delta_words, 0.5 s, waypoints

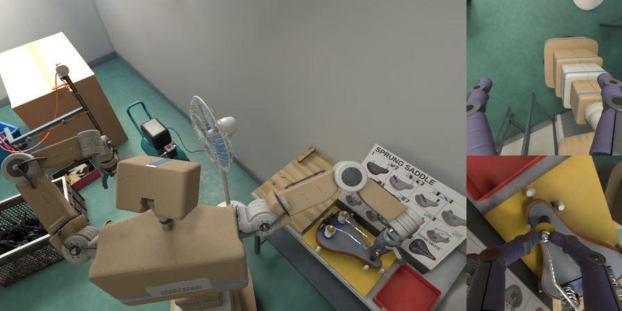R 473 1079 382, 0 100 0, -99 0 -12, 9, tips 0 -13 146, 0 13 147. L -519 939 643, 0 100 0, 99 0 13, 126, tips 0 75 146, 0 -74 147. Base. Camera 1203, -5 77 63, 100 7 0

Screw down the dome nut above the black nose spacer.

R away 1 cw 67 close 9t500506498i500492497 L right 0 tipaway 0 B500500500
